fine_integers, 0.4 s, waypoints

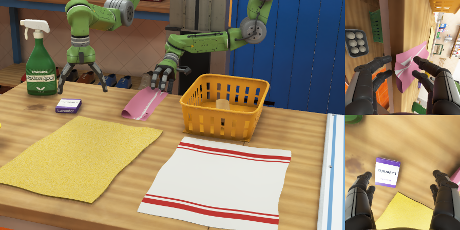R 606 -220 72, -1 0 -100, -46 89 1, 126, tips 18 -74 146, 18 74 146, -18 74 146, -18 -74 146. L 369 -24 0, 86 1 -51, 51 0 86, 45, tips 18 30 146, 18 -31 146, -18 -31 146, -18 31 146. Camera 2175 548 685, -89 -26 -38, -29 96 3
60592,-21989,7199,7499,-30427,-86,12610,1810,-7447,14638,1842,7417,14645,-1842,7381,14621,-1842,-7418,14611,36889,-2370,-43,15876,15910,9153,4525,1838,3046,14631,1842,-3079,14608,-1842,-3102,14613,-1842,3083,14624

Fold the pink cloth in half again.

63150,-26355,7240,3644,-31192,-41,12610,1805,-7438,14642,1842,7323,14653,-1842,7386,14616,-1842,-7350,14644,36896,-2441,-39,15867,15899,9145,4577,1838,3106,14652,1842,-3140,14630,-1842,-3064,14635,-1842,3141,14645
